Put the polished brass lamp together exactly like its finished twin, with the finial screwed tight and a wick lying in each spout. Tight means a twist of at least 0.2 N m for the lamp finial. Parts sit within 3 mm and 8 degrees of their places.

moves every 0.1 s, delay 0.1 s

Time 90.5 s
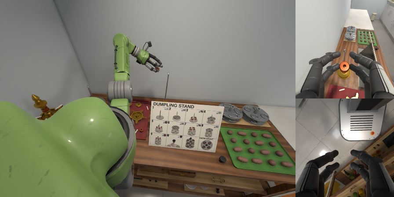C542 R560710221500600500436500577029t518477647i518523646m482523646r482477647e512632163 L518584420582557503504500400020t518519647i518482646m482480647r482520647e472577346 E550542

L500499498
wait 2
Lm500511497
L505499499r500490497
L513499499
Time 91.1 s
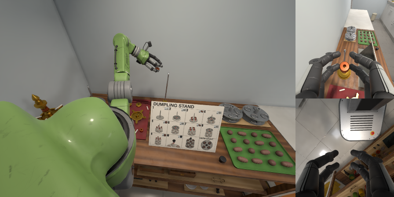C542 R560710221500600500436500577029t518477647i518523646m482523646r482477647e512632163 L518584420582557503504500400020t518519647i518482646m482480647r482520647e472577346 E550542

Re500499500 L523499499e512506503
L532499499
L534499499
L530501499
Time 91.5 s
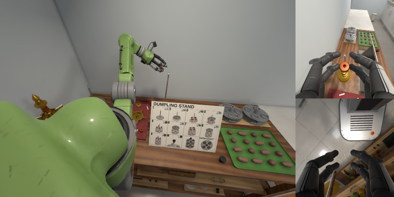C542 R560710221500600500436500577029t518477647i518523646m482523646r482477647e512632163 L527585420582557503504500400020t518519647i518482646m482481647r482520647e477579347 E550542

L522502499m500512496r500489497
L513503499
L506505499
L502506499
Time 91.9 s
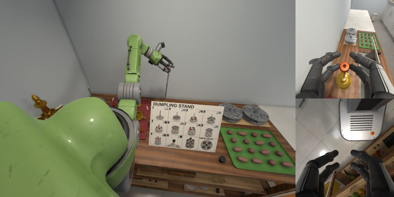C542 R559710221500600500436500577029t518477647i518523646m482523646r482477647e511632163 L536586420582557503504500400020t518519647i518482646m482481647r482520647e481580347 E550542

L501507498
L500506498
L500509498r500488497
L500516498m500512496
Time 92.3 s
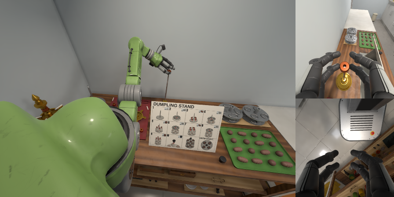C542 R560710221500600500436500577029t518477647i518523646m482523646r482477647e512632163 L537589420582557503504500400020t518519647i518482646m482481647r482520647e482583347 E550542

L500526498
L500536499r500488496
L500546499m500513496
L500552499
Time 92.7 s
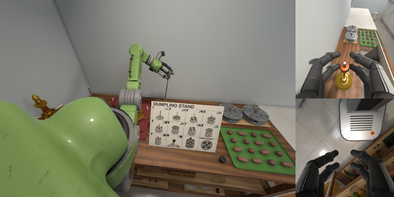C542 R560710221500600500436500577029t518477647i518523646m482523646r482477647e512632163 L537600421582557503504500400020t518519647i518482646m482481647r482520647e482589346 E550542

L500553498
L500554498r500487495
L500552499m500513495
L500548499
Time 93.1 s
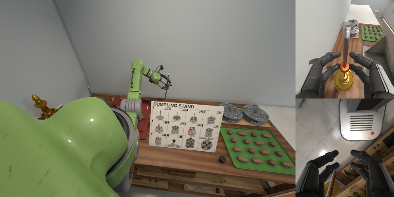C542 R560710221500600500436500577029t518477647i518523646m482523646r482477647e512632163 L537623421582557503504500400020t518519647i518482646m482481647r482520647e482601343 E550542

L500543499
L500539498
L500533498r500486495
L500527498
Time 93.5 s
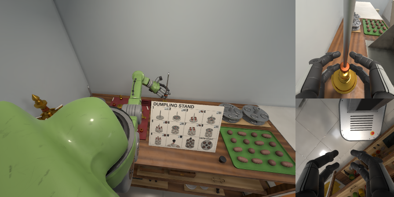C542 R560710221500600500436500577029t518477647i518523646m482523646r482477647e512632163 L537642421582557503504500400020t518519647i518482646m482481647r482520647e482608342 E550542

L500520499
L500514499r500486495
L500509499
hold
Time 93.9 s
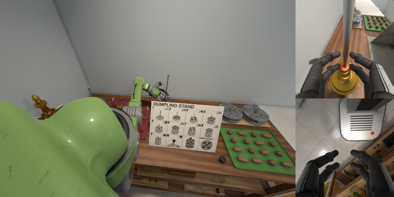C542 R560710221500600500436500577029t518477647i518523646m482523646r482477647e512632163 L537652421582557503504500400020t518519647i518482646m482481647r482520647e482611342 E550542

hold
Lt500503500i500496500m500510496r500488495
Lt500509500i500491500m500503497r500495496
Lt500511500i500488500m500498497r500500497
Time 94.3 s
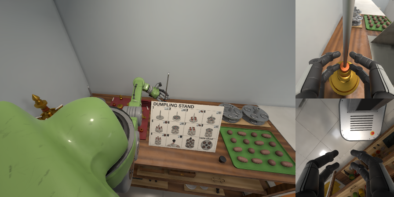C542 R560710222500600500436500577029t518477647i518523646m482523646r482477647e512632164 L537653421582557503504500400022t518519647i518481646m482481646r482520646e482611342 E550542

Lm500496498r500502498
Lm500495499r500503499
Lm500494501r500505500
L498497498m500493502r500507501
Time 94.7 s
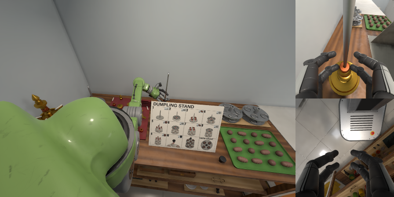C542 R560710222500600500436500577029t518477647i518523646m482523646r482477647e512632163 L537653421582557503504500400044t518530647i518470646m482477644r482522644e482611342 E550542

L493494498m500494502r500507502
L487489498r500505502
L477482497500499500500m500498501
L467478494500498500500
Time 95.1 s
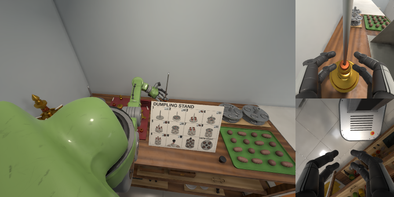C542 R560710221500600500436500577029t518477647i518523646m482523646r482477647e512632163 L535651420582557503504500400045t518530647i518469646m482470646r482529646e480611341 E550542

L459479484500496499500e481512479
L453483473500494498500e480521469
Re500502500 L450494466499498501500
L449505466499506506500
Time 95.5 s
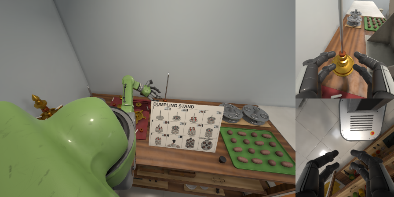C542 R560710221500600500436500577029t518477647i518523646m482523646r482477647e512632163 L518644415582556509511501401045t518530647i518469646m482469647r482530646e473616332 E550542

L449517472499518513500
L449523480500530517500
L451525487502539519500e490457540
L453524491505544518500e494455541
